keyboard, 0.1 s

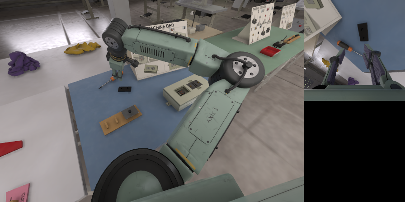R -169 352 484, -24 88 42, -22 37 -90, 52. Base. Head -13 51. Camera 491, 0 77 63, 100 0 0

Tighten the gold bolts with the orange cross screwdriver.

> a17 f4 w11 k1 q10 l4
